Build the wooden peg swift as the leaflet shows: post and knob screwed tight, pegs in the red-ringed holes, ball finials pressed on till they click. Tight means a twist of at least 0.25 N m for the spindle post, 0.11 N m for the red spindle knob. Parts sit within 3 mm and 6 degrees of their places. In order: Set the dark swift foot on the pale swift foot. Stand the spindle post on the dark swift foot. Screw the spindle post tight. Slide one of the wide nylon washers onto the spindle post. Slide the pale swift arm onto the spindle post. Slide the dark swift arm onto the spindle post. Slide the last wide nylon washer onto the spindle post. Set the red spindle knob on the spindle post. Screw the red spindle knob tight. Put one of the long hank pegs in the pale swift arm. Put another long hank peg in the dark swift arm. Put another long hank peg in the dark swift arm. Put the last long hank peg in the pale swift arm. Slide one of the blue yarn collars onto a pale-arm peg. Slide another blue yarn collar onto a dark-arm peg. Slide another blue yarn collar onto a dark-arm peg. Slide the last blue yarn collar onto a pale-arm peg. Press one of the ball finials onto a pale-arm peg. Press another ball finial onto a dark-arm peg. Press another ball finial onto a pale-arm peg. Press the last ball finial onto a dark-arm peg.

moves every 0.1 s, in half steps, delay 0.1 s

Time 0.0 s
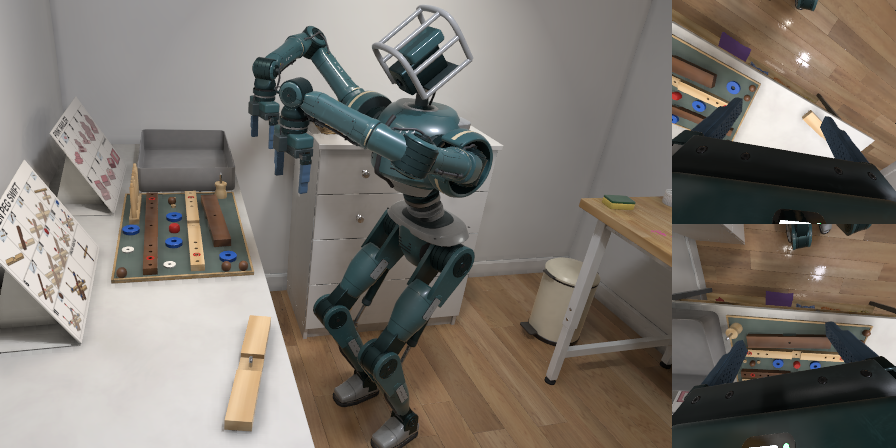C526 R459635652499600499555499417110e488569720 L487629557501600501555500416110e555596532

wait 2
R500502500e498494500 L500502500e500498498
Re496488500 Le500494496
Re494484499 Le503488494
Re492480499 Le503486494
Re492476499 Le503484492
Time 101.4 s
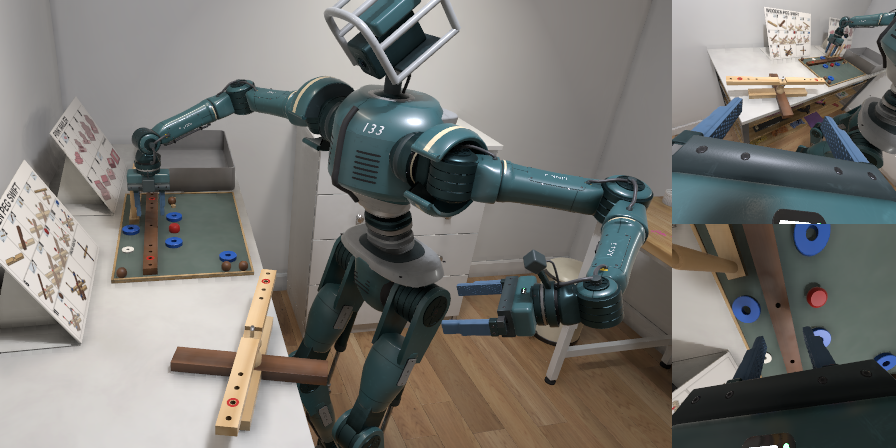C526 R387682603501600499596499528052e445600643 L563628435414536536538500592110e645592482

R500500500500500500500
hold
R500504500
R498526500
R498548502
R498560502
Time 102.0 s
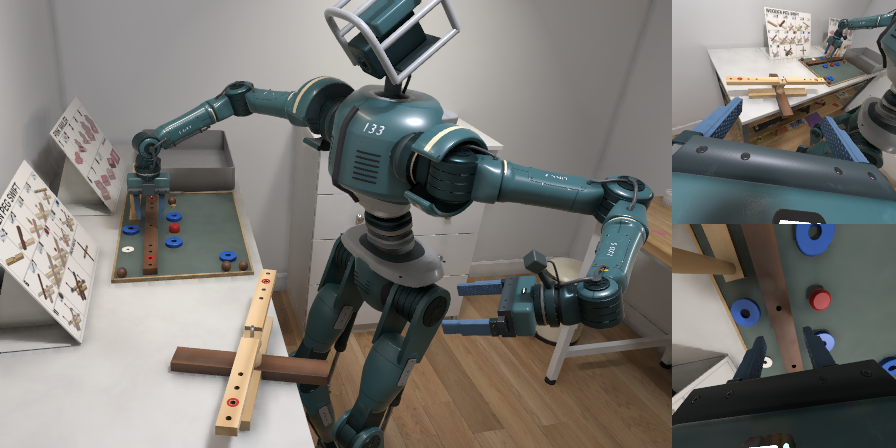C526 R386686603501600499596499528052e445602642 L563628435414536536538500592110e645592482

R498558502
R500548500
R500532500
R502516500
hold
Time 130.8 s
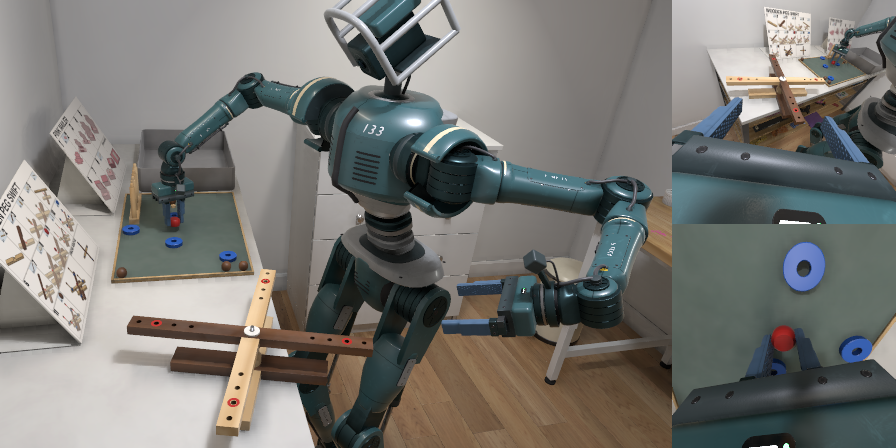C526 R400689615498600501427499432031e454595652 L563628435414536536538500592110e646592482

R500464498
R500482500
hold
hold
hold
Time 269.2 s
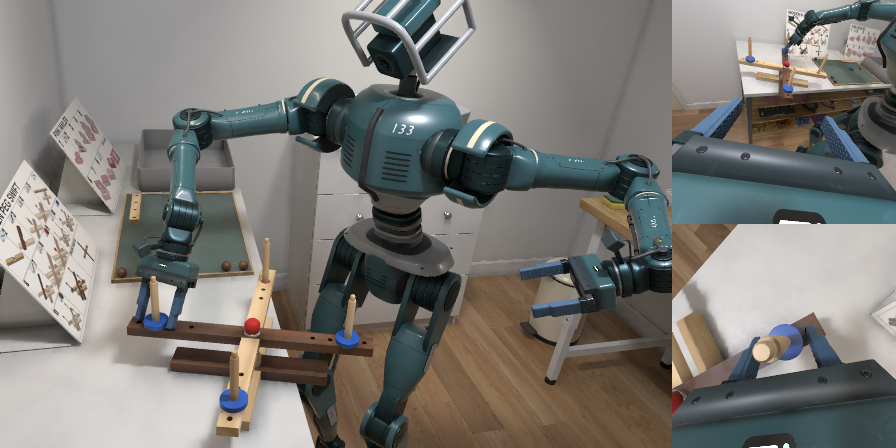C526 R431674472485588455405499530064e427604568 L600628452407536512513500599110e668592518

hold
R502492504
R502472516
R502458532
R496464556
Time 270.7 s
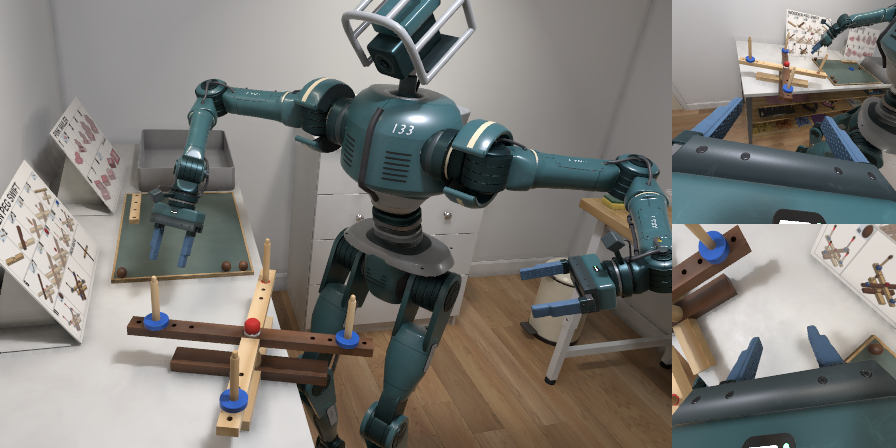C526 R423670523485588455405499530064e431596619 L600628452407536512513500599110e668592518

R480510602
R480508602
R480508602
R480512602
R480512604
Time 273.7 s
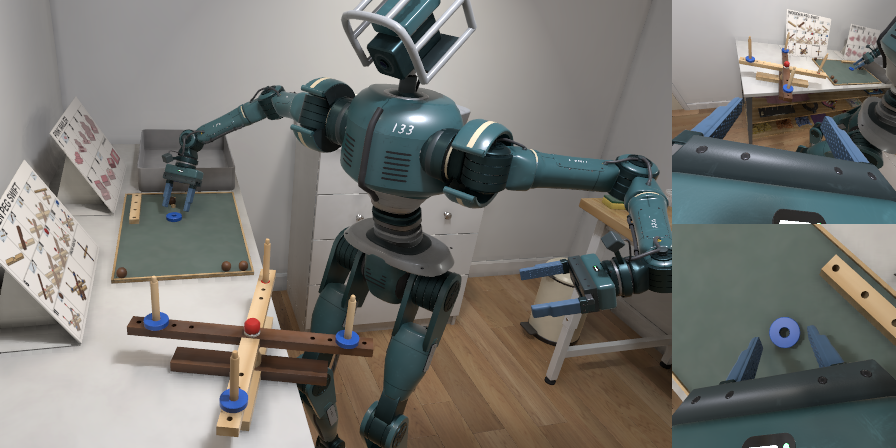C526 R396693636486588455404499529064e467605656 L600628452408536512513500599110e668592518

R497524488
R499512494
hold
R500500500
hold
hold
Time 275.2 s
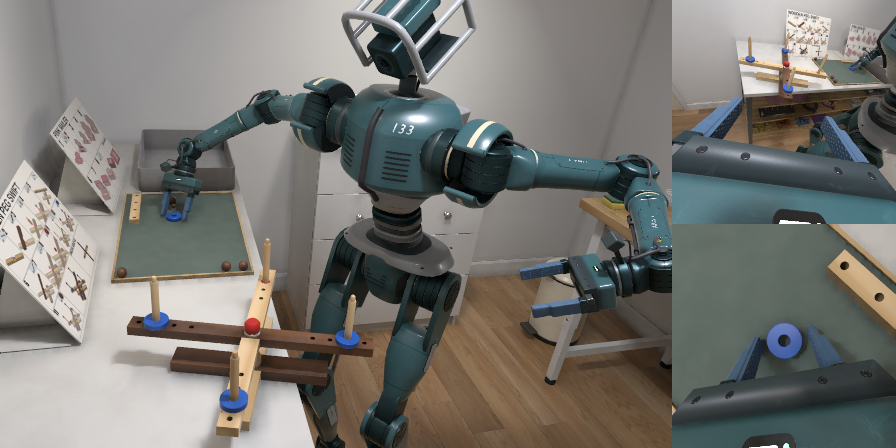C526 R395698634486588455404499529059e465608654 L600628452408536512513500599110e668592518

R500500500500500500460
R500500500500500500460
R500500500500500500490
R500486496500500500490
R501462492500500500490
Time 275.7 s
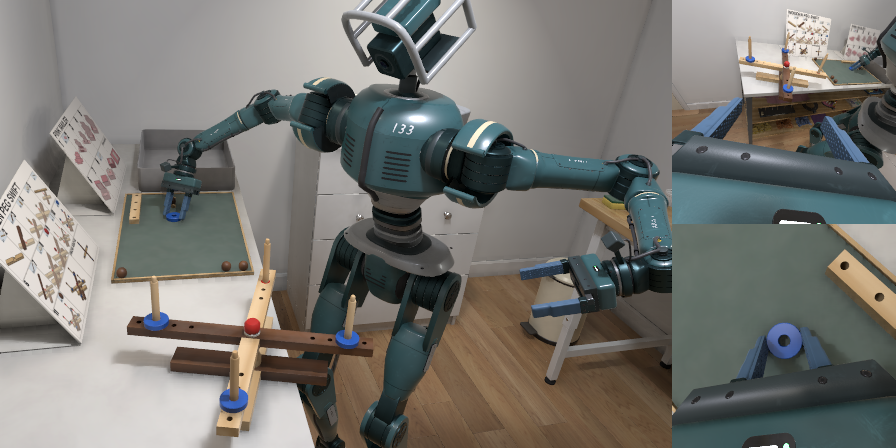C526 R395697634486588455404499529046e465608654 L600628452408536512513500599110e668592518

R513442475500494500500e522466519
R530434449500486500500e530460522
R540436430500482500500e530460520
R545440421500480500500
R546442417498478500500
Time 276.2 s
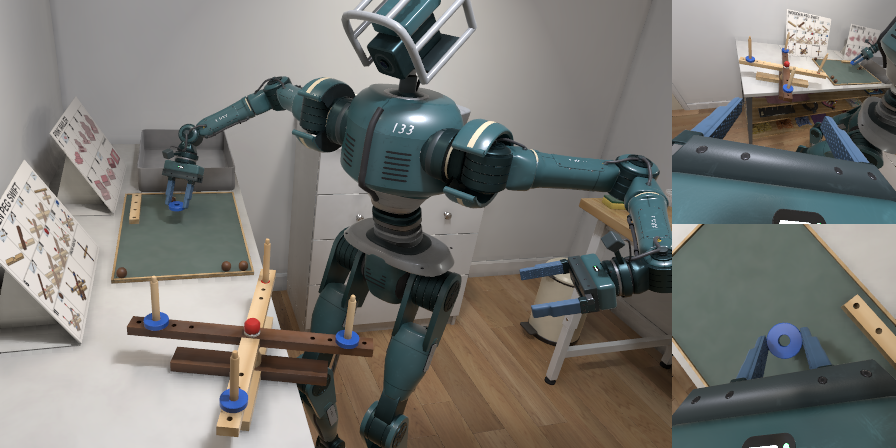C526 R402682622490589455402499519046e471599658 L600628452408536512513500599110e668592518

R546442417498478498500
R548442417498478498500e509478505
R550442417498478500500e508484503 Le502498500
R548442415500480500500e502484500
R548444417500478498500e491488495
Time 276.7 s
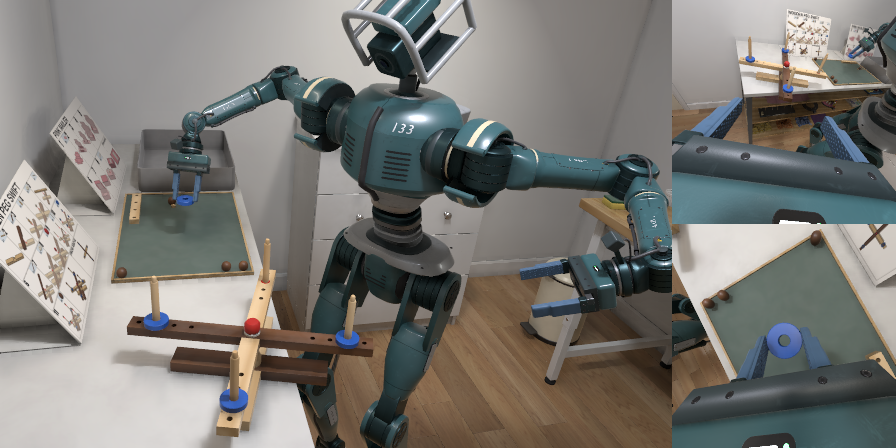C526 R416664597500589454400499497046e475590660 L600628452408536512513500599110e668592518

R546446417498478498500e483492492
R546444417498478498500e479496492
R544442416500478500500e469498486
R546444415500480500500e462500482
R550448415498480500500e460504479
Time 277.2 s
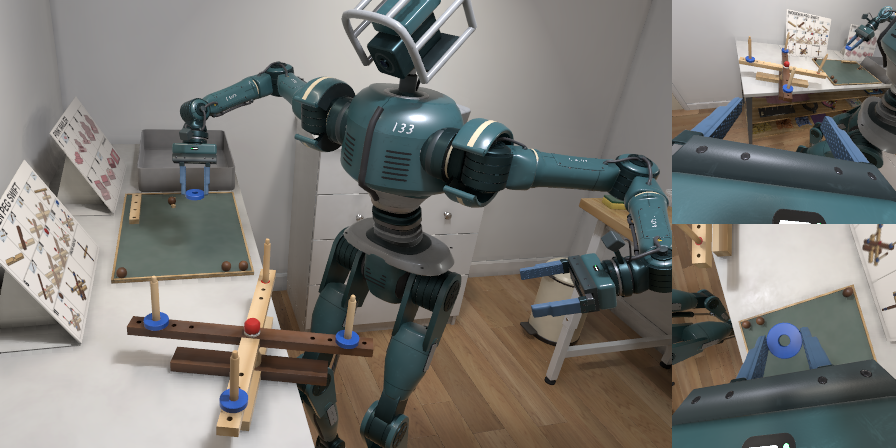C526 R428648574510589455403500477046e468589657 L600628452408536512513500599110e668592518

R550450413498478500500e449506472
R552462413500478500500e440508465
R552478413500480500500
R562492419498480498500
R573498424498478498500
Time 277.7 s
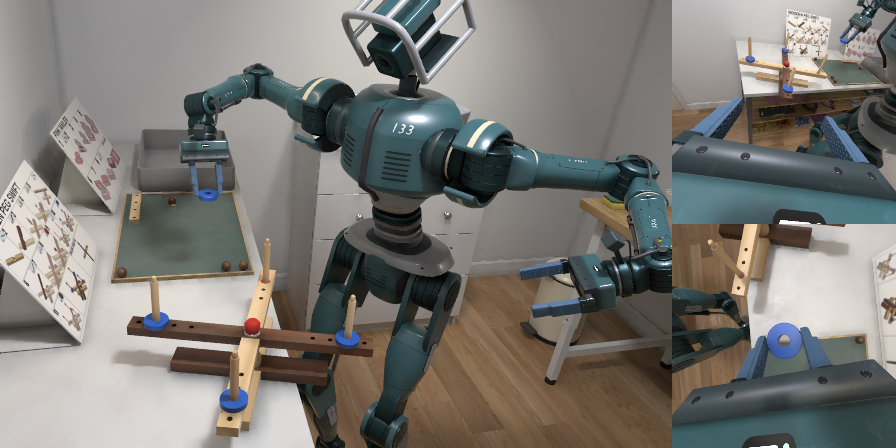C526 R443640551519588458409500458046e451590646 L600628452408536512513500599110e668592518

R581500427500478500500
R585498429500480500500
R587496429498480500500
R586498431498478500500
R584500433500480500500e442510393
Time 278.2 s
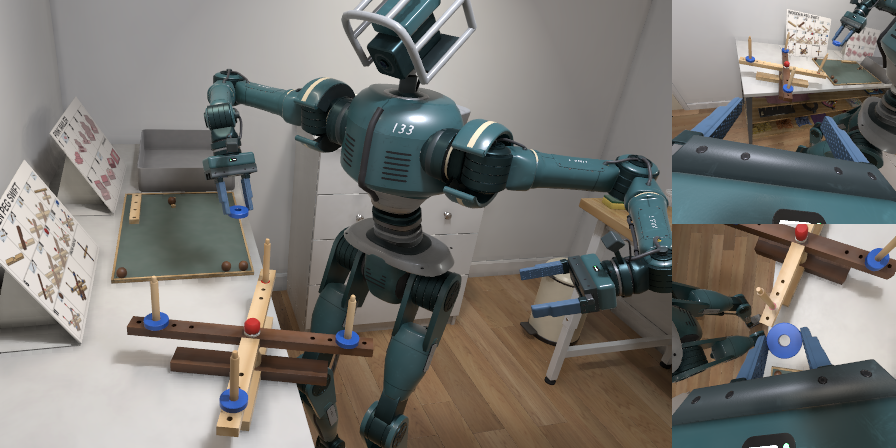C526 R463640533526588462418499442046e437592631 L600628452408536512513500599110e668592518

R578504436500482500500e452506390
R562510449498484500500e468506410
R538520468498490498500
R518520486
R504512496500500500500
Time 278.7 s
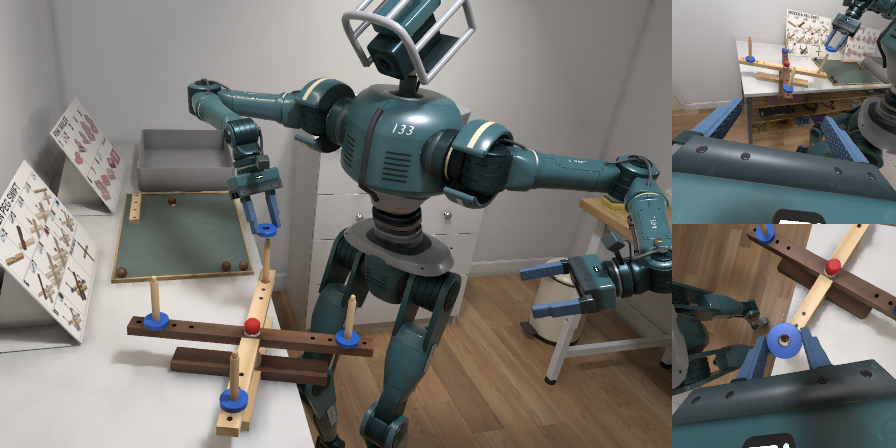C526 R479643520532588465427500432046e426595606 L600628452408536512513500599110e668592518

hold
hold
R502508500
R504516500
R504520500
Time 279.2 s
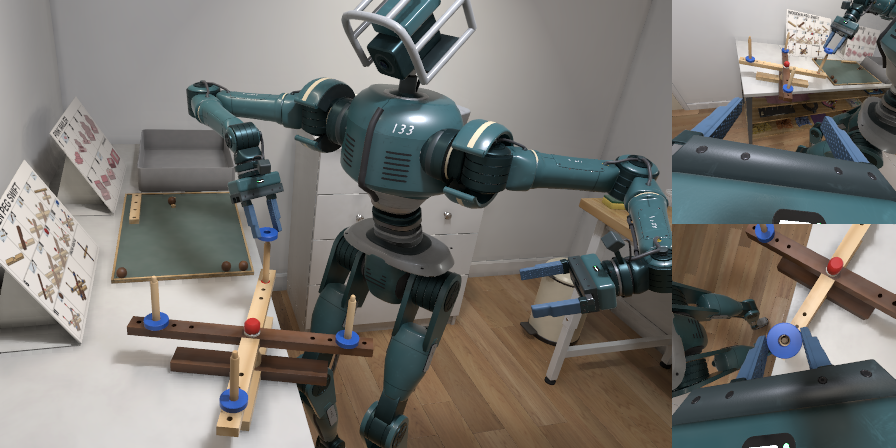C526 R480645519532588465427499432046e426596604 L600628452408536512513500599110e668592518

R500520500
R500512500
hold
hold
R500502502
R500504504
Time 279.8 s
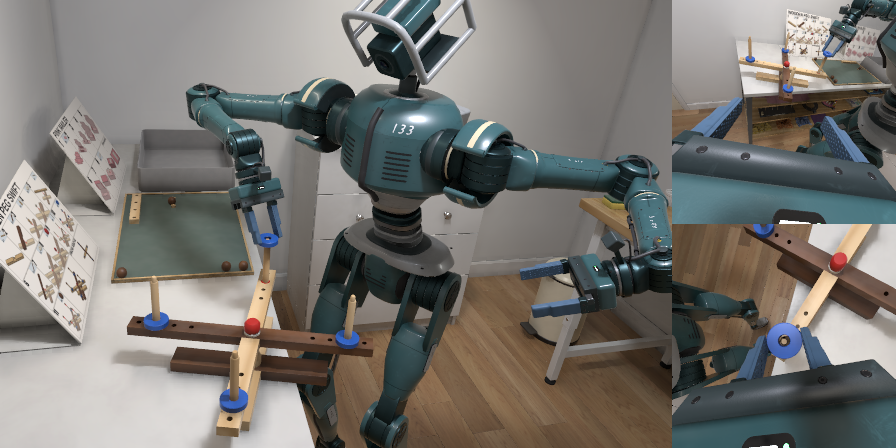C526 R480648519532588465427500432046e426597604 L600628452408536512513500599110e668592518

R500510502
R498516500
R498512500
hold
hold
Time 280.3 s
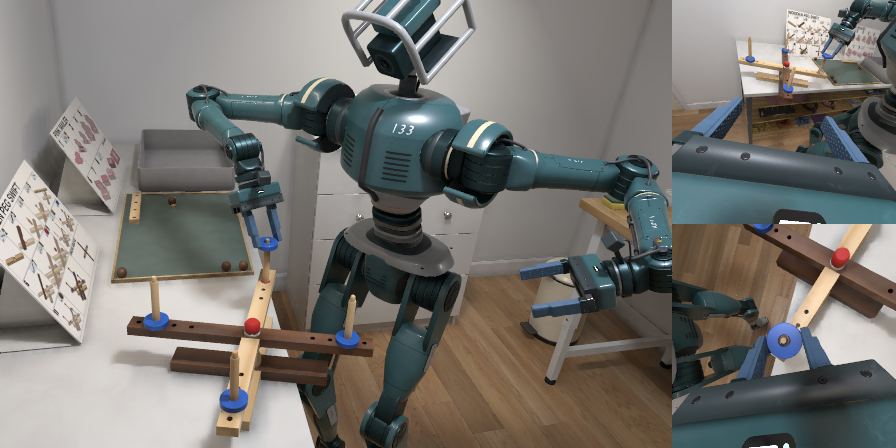C526 R480651520532588465427500432046e426598605 L600628452408536512513500599110e668592518

R500522500
R500544500
R502560498
R502566498
R502566498
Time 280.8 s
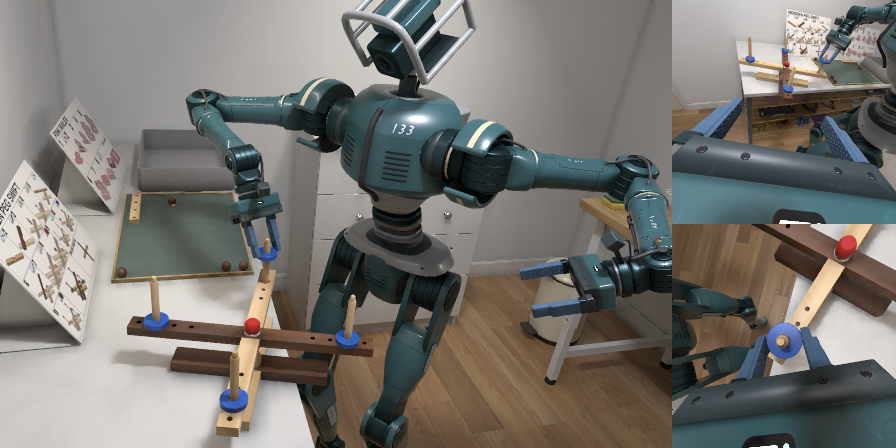C526 R480661520532588466427500432046e427603603 L600628452408536512513500599110e668592518

R502560500
R500548502
R498532502
R500516500
R500504500
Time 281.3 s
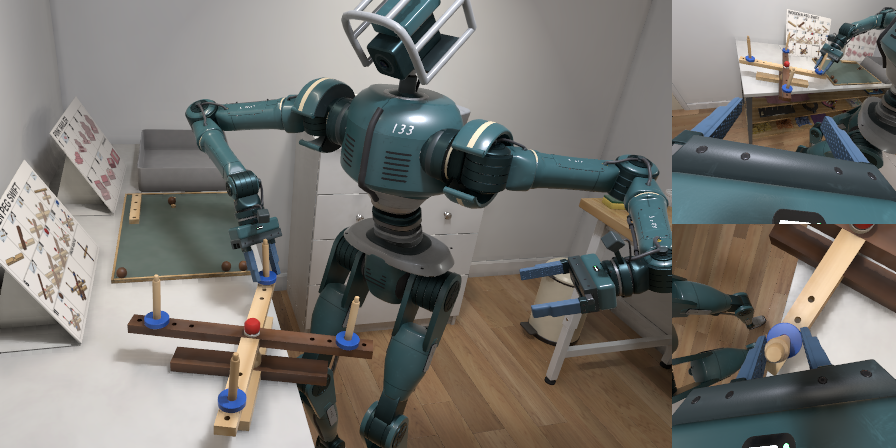C526 R480674520532588465427500432046e427608602 L600628452408536512513500599110e668592518

R500500500
hold
hold
hold
hold
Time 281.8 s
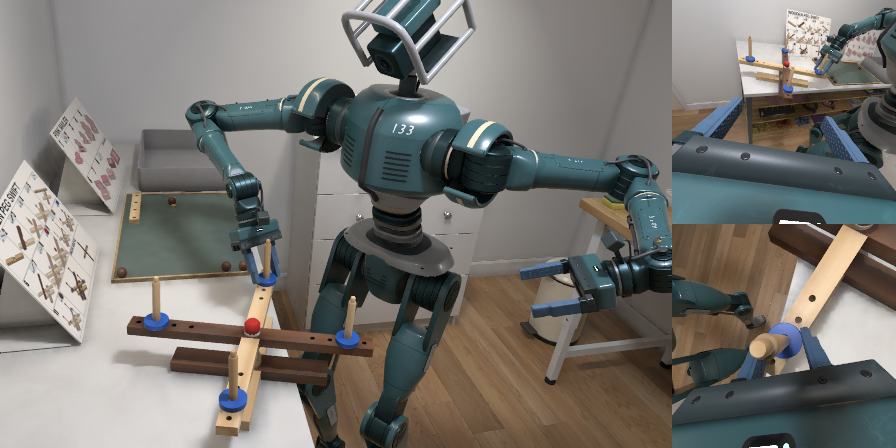C526 R480674520532588466427500432046e427608602 L600628452408536512513500599110e668592518

hold
R500500500500500500517
hold
R500500500
hold
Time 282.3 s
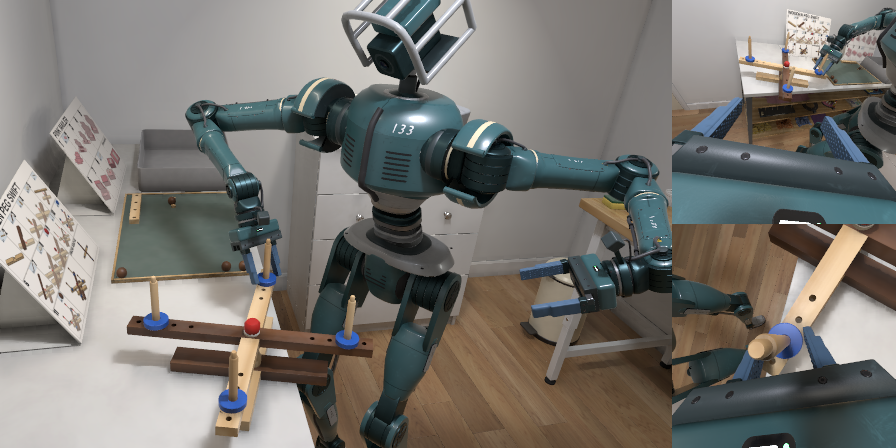C526 R480674520532588465427499432057e427608602 L600628452408536512513500599110e668592518

hold
R493486505e499486510
R486468515e499472526
R474468531504498504500
R466480550509494509500
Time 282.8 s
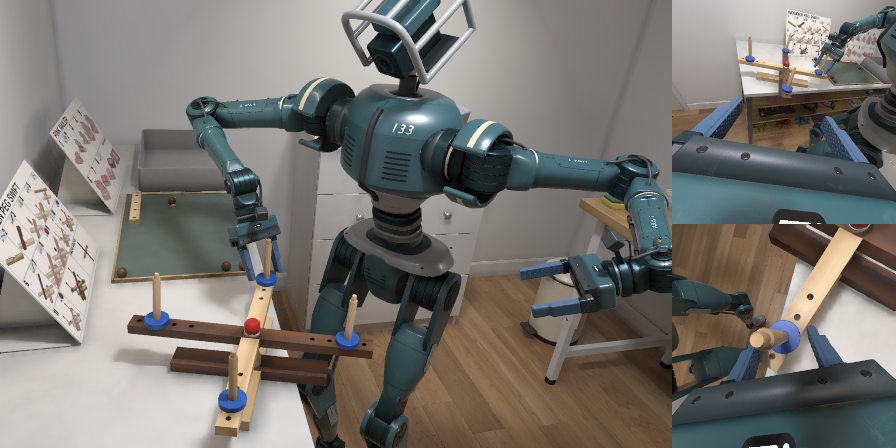C526 R478670522531589466427499432063e427603607 L600628452408536512513500599110e668592518

R456498565515492514500
R447516578518492518500
R444524586520490520500
R444524588520490520500
R442522586520490520500
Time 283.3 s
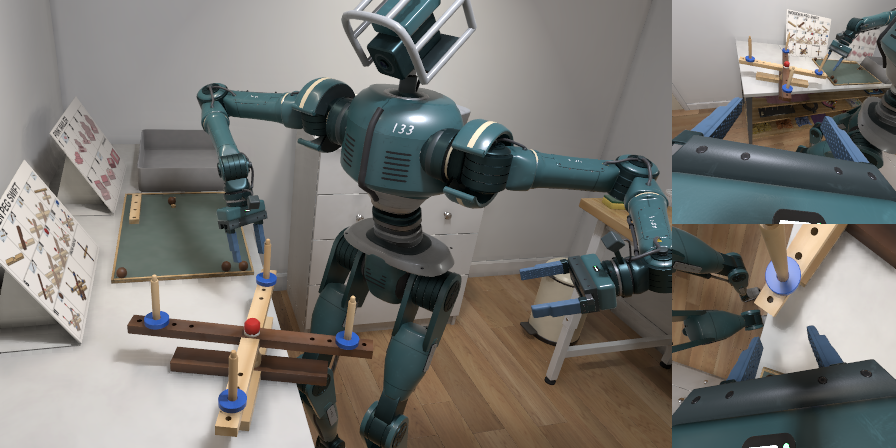C526 R466671540521596479432499427063e431599620 L600628452407536512513500599110e668592518

R440522586520490522500
R442524582520490522500
R447526576518492520500
R461526556512494516500
R478528530507496509500
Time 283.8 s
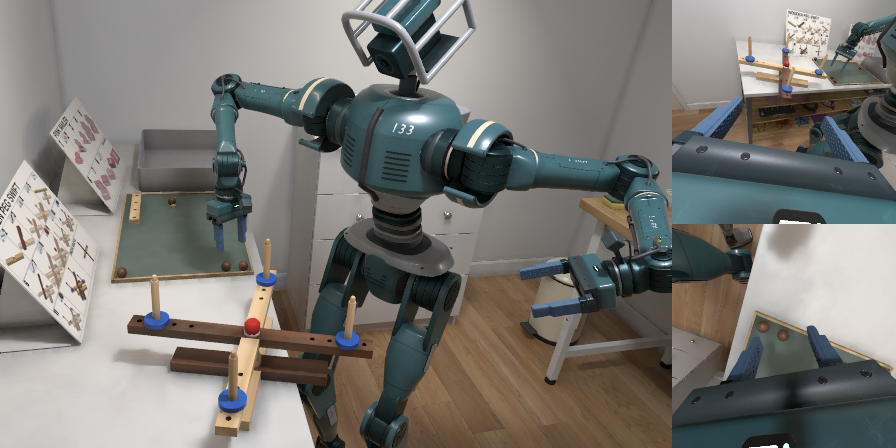C526 R451677562503600497439500421063e439595632 L600628452407536512513500599110e668592518

R493520511
R498508502
hold
hold
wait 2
R502524502500500500479
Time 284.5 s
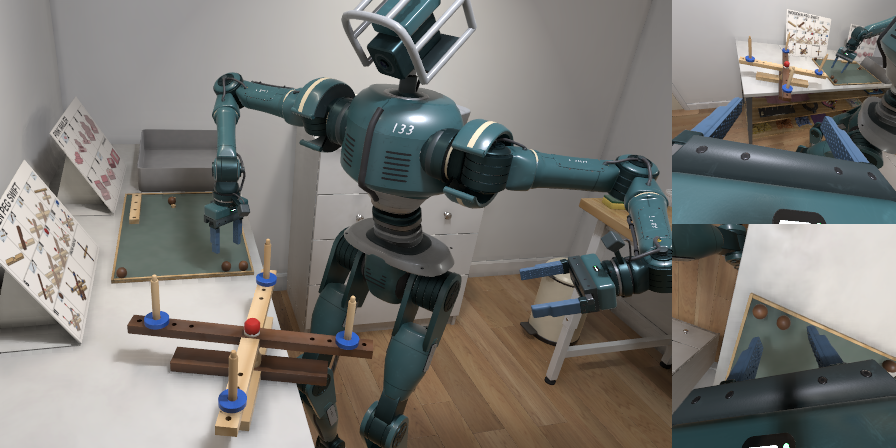C526 R448681566499600501440500420063e439595633 L600628452408536512513500599110e668592518

R502550502
R500560502
R498558500
R500546500
R502530500
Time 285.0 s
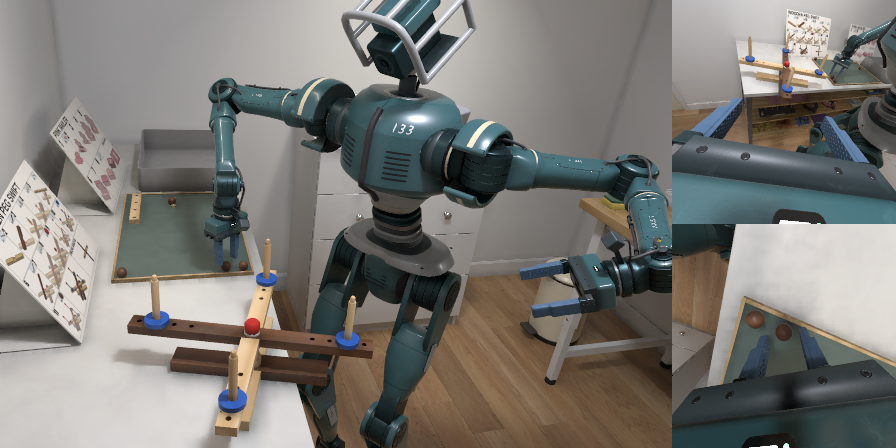C526 R448695567499600501440500420042e436600628 L600628452408536512513500599110e668592518

R502514502
hold
R500500500
hold
R500500500500500500460
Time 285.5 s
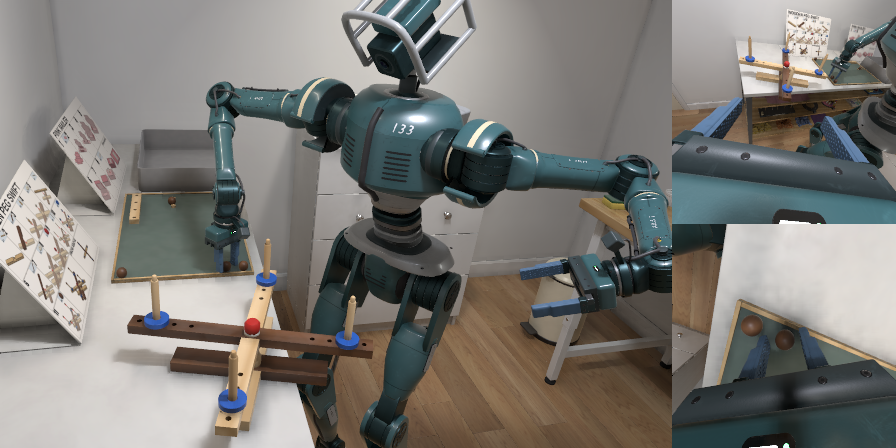C526 R448697567499600501440500420042e436600627 L600628452408536512513500599110e668592518

R500500500500500500460
R500500500500500500464
hold
hold
hold
R500496500
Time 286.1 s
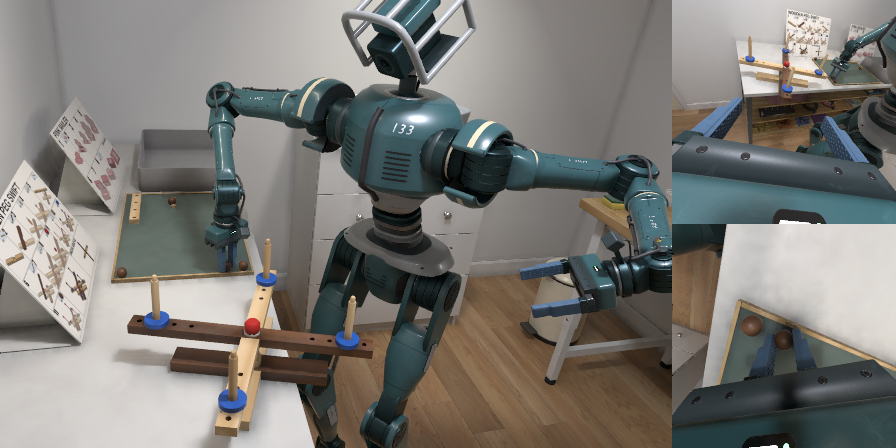C526 R448697567499600501440500420024e435600627 L600628452408536512513500599110e668592518

R500476498
R501450494
R505428478
R511416461
R514414449
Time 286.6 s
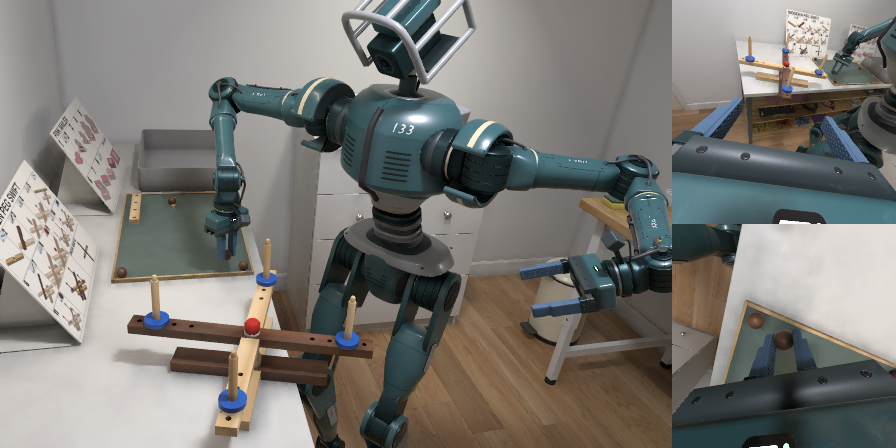C526 R449685563499600500440499420024e437598629 L600628452407536512513500599110e668592518

R516414446e479496469
R517412444e475492457
R515408441e472488444
R513408441e472486442
R513410443e475486439
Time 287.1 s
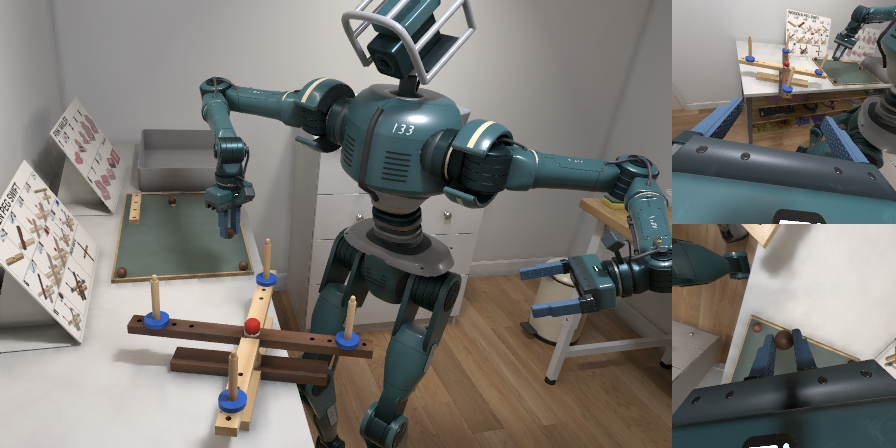C526 R453660548499600500440499420024e432596620 L600628452408536512513500599110e668592518

R517416444
R519424444
R516444447
R520468452
R541486456
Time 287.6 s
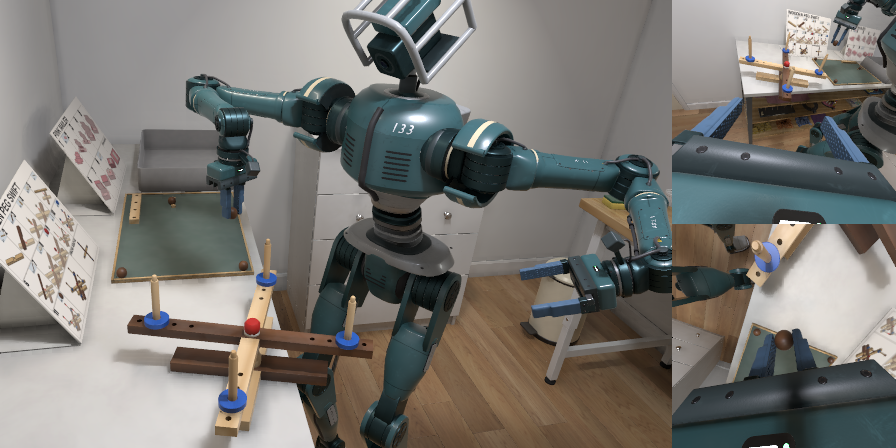C526 R458641533499600501440500420024e425591599 L600628452408536512513500599110e668592518

R563496457
R579500459e499490407
R581504463
R557516474
R530526487
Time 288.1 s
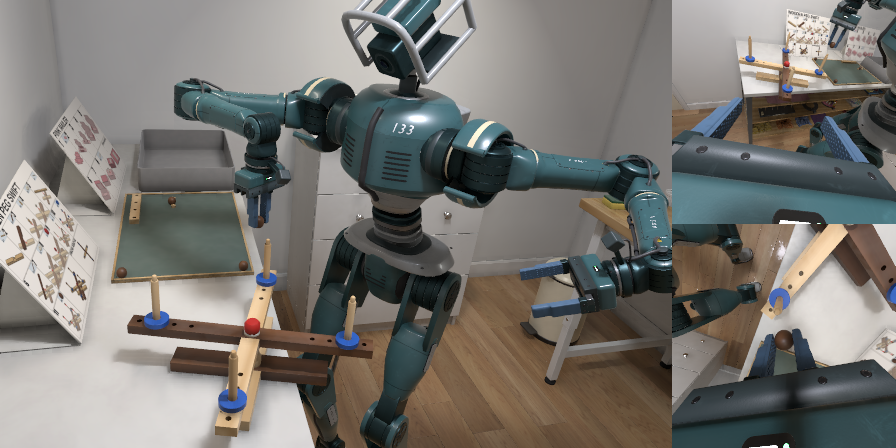C526 R476642522498600501440500420024e425590576 L600628452407536512513500599110e668592518

R511518495
R502506498
hold
hold
R509498495
R515498490
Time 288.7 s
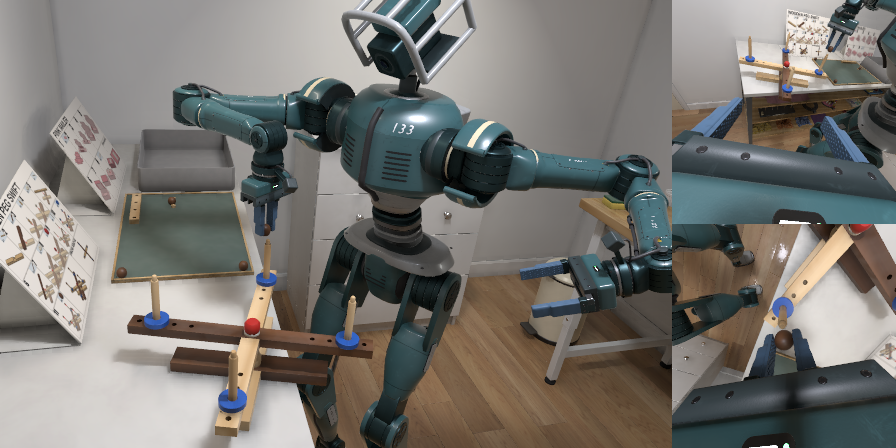C526 R478644522499600501440500420024e425591574 L600628452408536512513500599110e668592518

R511502491
R502508496
R500508500
hold
hold
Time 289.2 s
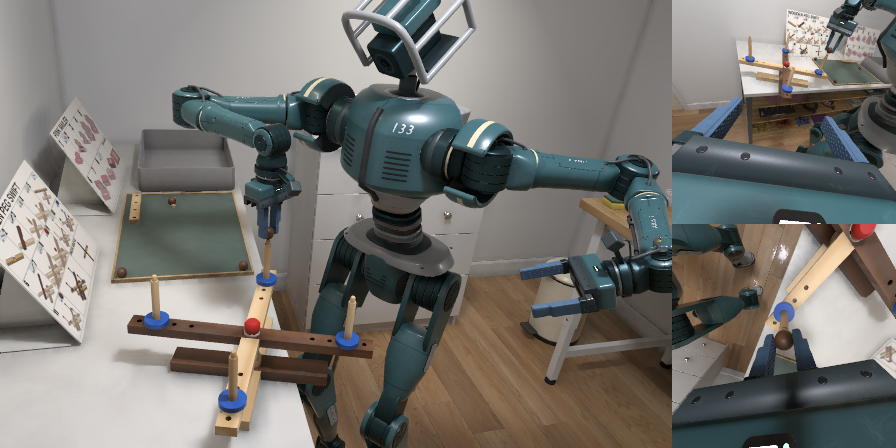C526 R480645520499600501440500420024e426592572 L600628452408536512513500599110e668592518

hold
R498502500
R498506500
R500510500
R500512500
R500514500
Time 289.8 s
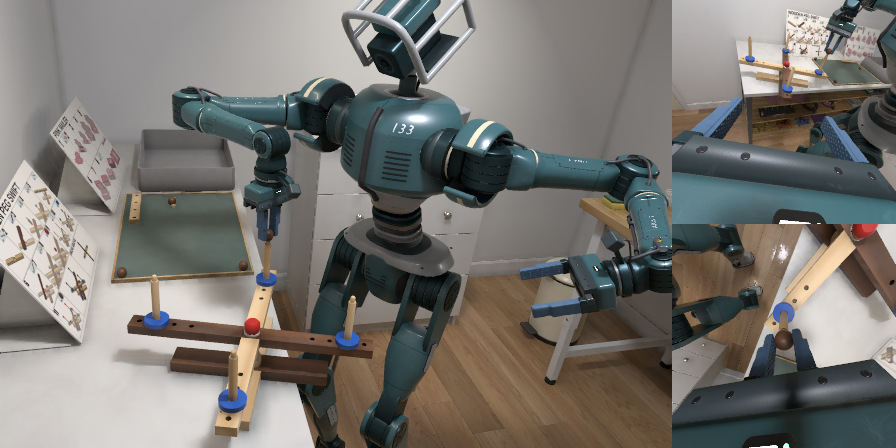C526 R479646520499600501440500420024e426593572 L600628452408536512513500599110e668592518

R500514500
R500510500
hold
hold
hold
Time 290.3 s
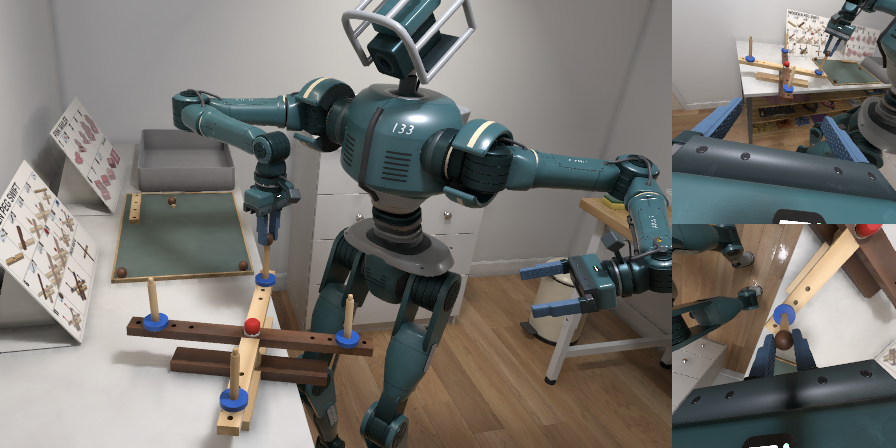C526 R480649520499600501440500420024e426594572 L600628452408536512513500599110e668592518

hold
R500512500
R500524500
R500522498
R500514498
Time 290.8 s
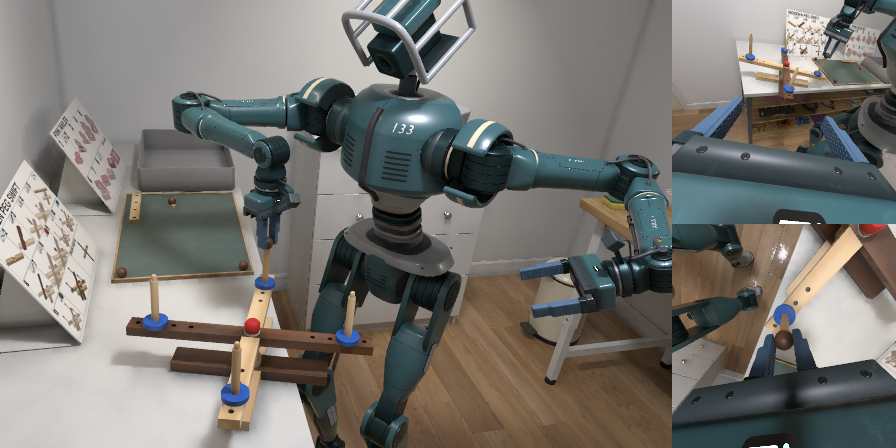C526 R479652520499600501440500420024e426596572 L600628452408536512513500599110e668592518

R500510500
hold
hold
R500496500
R502482500
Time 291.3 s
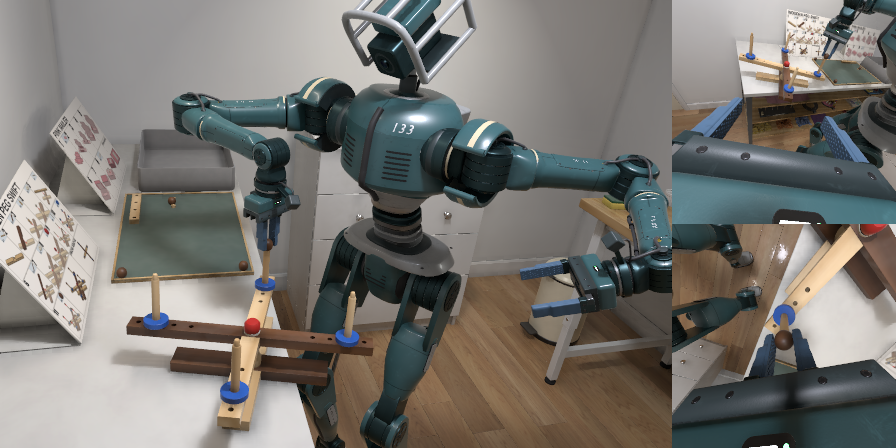C526 R479652520499600500440499420024e426596572 L600628452407536512513500599110e668592518

R502472500
R502470500
R500480500
hold
hold
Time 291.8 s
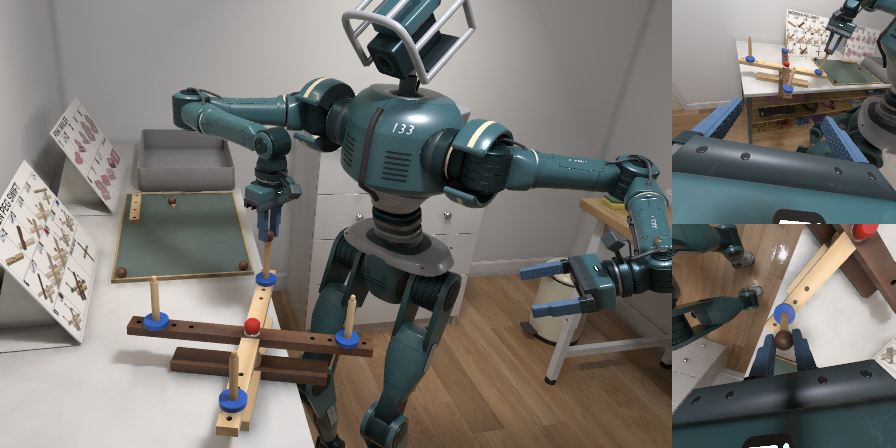C526 R480646520499600500440500420024e426593572 L600628452407536512513500599110e668592518

hold
R500508502
R498516502
R498514502
hold
hold
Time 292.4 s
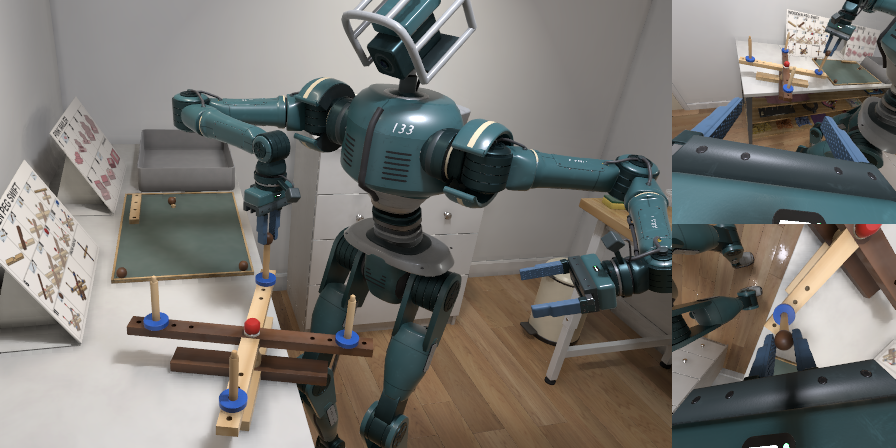C526 R479649520499600500440500420024e425595572 L600628452408536512513500599110e668592518

hold
hold
R500500500502500500518
hold
hold
hold
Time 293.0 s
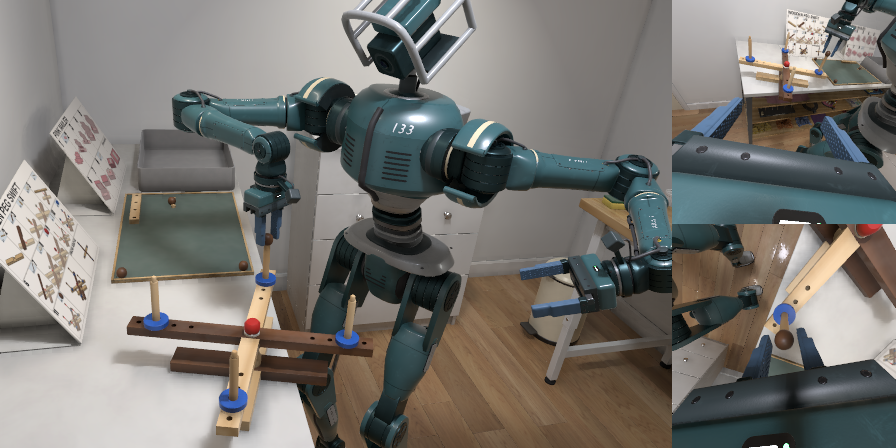C526 R479649520499600501440500420042e426595572 L600628452408536512513500599110e668592518

hold
hold
R498486502
R493464505
R480454520500502500500
R457460541
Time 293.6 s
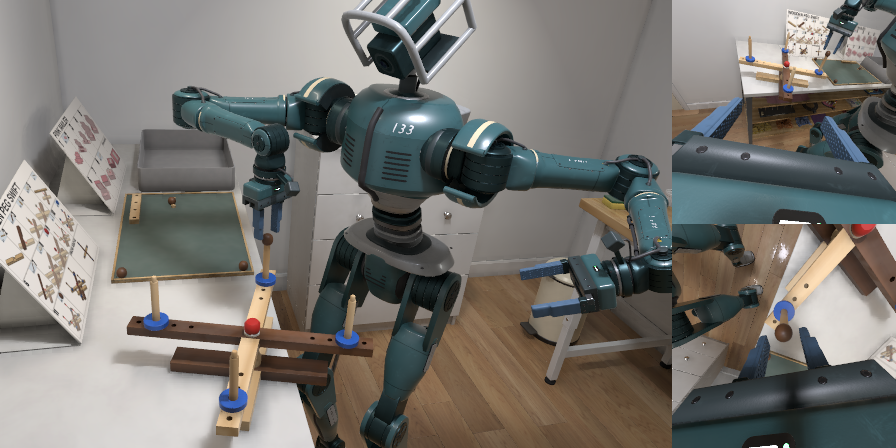C526 R477642522499600501440500420042e425591575 L600628452407536512513500599110e668592518

R439468559500502500500e492480606
R427474570500504500500
R425478574500504500500
R423482576
R423486576500502500500
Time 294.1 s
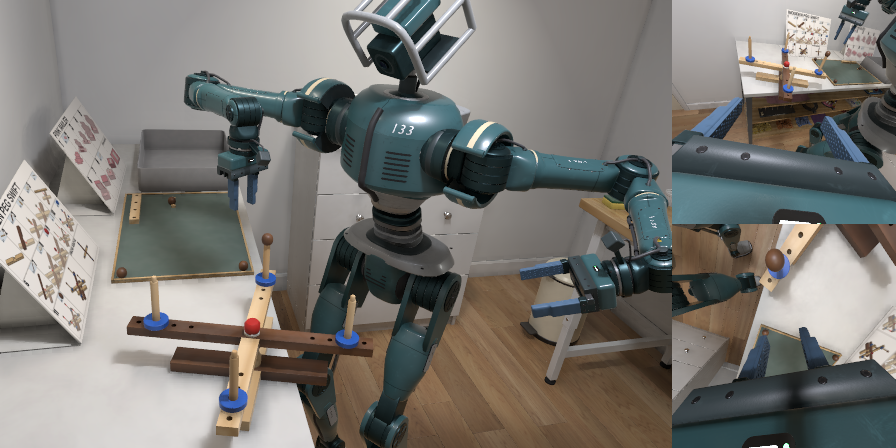C526 R461636539499600500438500422042e425589601 L600628452407536513513500599110e668592518

R425490576502504500500
R424494580502504502500
R426498582
R432500587500504500500
R437502593
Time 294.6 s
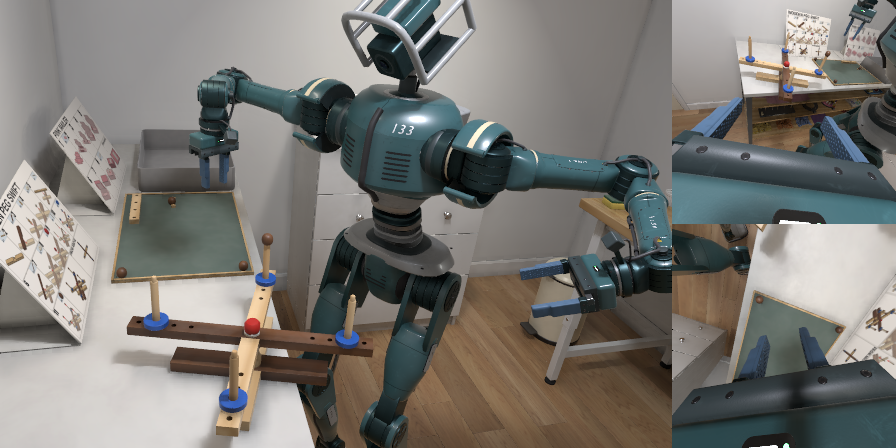C526 R440634561499600500436499423042e438591632 L600628452407536512513500599110e668592518

R443510594502502500500
R449520591502502502500e566508560 Le502500500
R452530587502504502500e563508551
R450536587e560506541 Le502500500
R451542589500504500500e554502534 Le502500500
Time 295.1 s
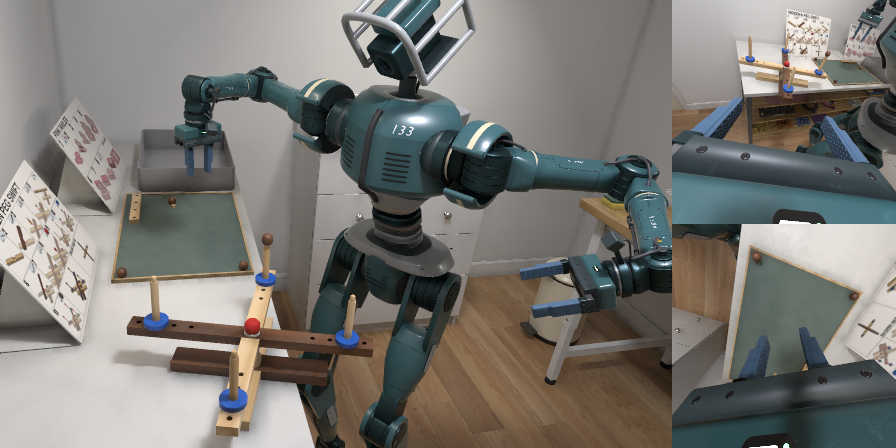C526 R426639586499600501434500425042e457593651 L600628452407536512513500599110e668592518

R453544589e549500528 Le502500500
R454546587e540500521 Le502500500
R452548587502504502500e528498515
R452548587e521500510 Le502502500
R451546589500504500500e511502505 Le502502500
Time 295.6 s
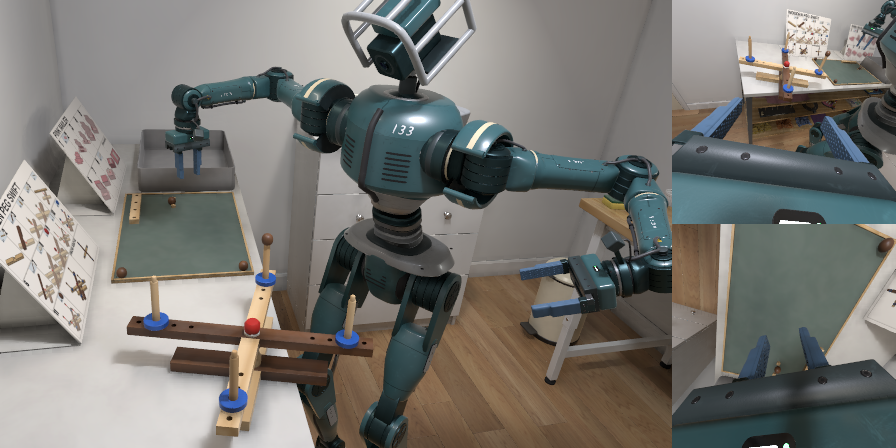C526 R412653612499600501431500427042e470593658 L600628452407536512513500599110e668593518

R451544589e504504502 Le502500500
R452546585e496504498 Le502500500
R454546583502502502500e493506495
R456544586502504502500e489506495
R456544588500504502500e481508490
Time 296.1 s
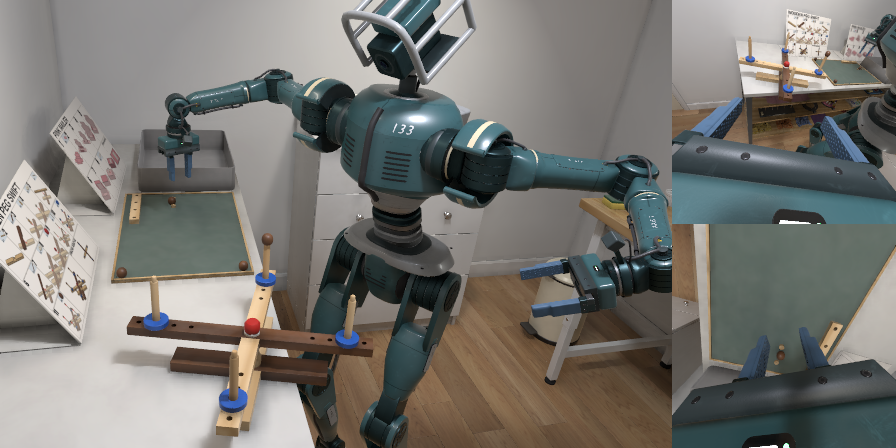C526 R400664634499600501430500429042e470594658 L600628452407536512513500599110e668592518

R455544589500504500500e474514485
R454544585
R457548580500502500500
R465546562500502502500
R476544537502502502500
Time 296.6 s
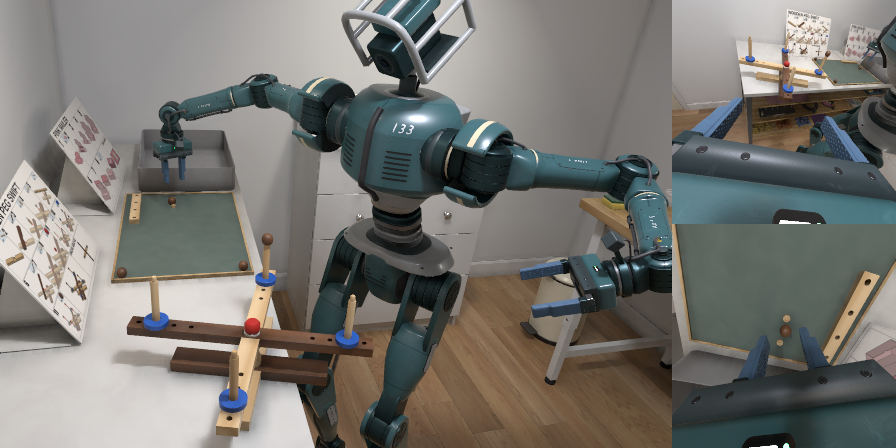C526 R389677658500600500428500431042e461597653 L600628452407536512513500599110e668592518

R486532517
hold
R498502500
hold
hold
R498526500
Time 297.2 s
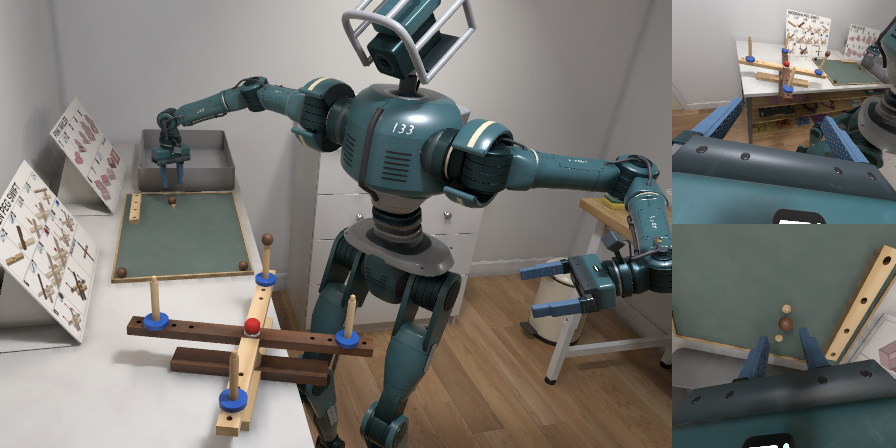C526 R387682661499600501427500431042e455599649 L600628452407536512513500599110e668592518

R498548502
R494540501e469500474
R496524502e463478470
R500518504e460472463
R500522502
